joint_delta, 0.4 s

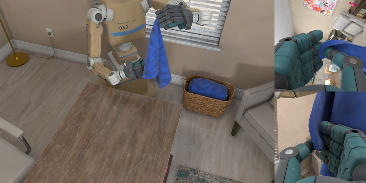R joints 23 19 95 124 -58 11, 588 -78 995, 30 87 39, 94 -33 2, 0, tips 0 -15 181, 43 8 183, 14 8 183, -14 8 183, -43 8 183. L joints 108 21 8 115 -95 -48, 665 -60 1360, -21 -97 8, -35 0 -94, 0, tips 0 17 180, 43 -4 183, 14 -4 183, -14 -4 183, -43 -4 183. Torso joints 368. Camera 1728 -751 2145, -61 31 -73, 45 89 0

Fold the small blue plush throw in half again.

Rt500526486i500490496m500490496r500490496l500490496 L501500499500500499500t500477489i500511495m500511495r500511495l500511495
